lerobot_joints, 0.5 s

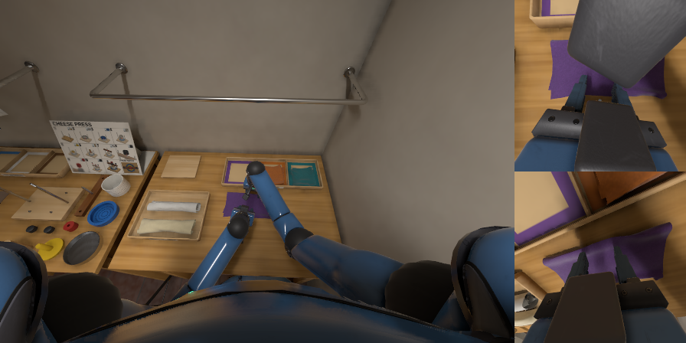R joints -25 23 75 2 -93 41, 543 5 44, 7 6 -100, -27 -96 -7, 49. L joints -34 -13 110 -20 -62 21, 450 44 51, 64 -7 -77, -25 -96 -12, 48. Torso joints 715. Base. Camera 104 -2 832, 59 -2 -80, -3 -100 0
{"right_j1.pos": -24.8, "right_j2.pos": 22.7, "right_j3.pos": 75.4, "right_j4.pos": 1.5, "right_j5.pos": -93.3, "right_j6.pos": 40.8, "right_grip.pos": 52, "left_j1.pos": -34.4, "left_j2.pos": -12.9, "left_j3.pos": 110.3, "left_j4.pos": -19.8, "left_j5.pos": -62.3, "left_j6.pos": 21.0, "left_grip.pos": 51, "t1.pos": 715.3, "forward.pos": 0.0, "left.pos": 0.0, "turn_left.pos": 0.0}

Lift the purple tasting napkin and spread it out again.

{"right_j1.pos": -25.8, "right_j2.pos": 27.9, "right_j3.pos": 64.6, "right_j4.pos": 0.4, "right_j5.pos": -92.6, "right_j6.pos": 34.1, "right_grip.pos": 52, "left_j1.pos": -35.5, "left_j2.pos": -10.3, "left_j3.pos": 105.7, "left_j4.pos": -19.5, "left_j5.pos": -60.7, "left_j6.pos": 31.0, "left_grip.pos": 56, "t1.pos": 715.3, "forward.pos": 0.0, "left.pos": 0.1, "turn_left.pos": 0.0}
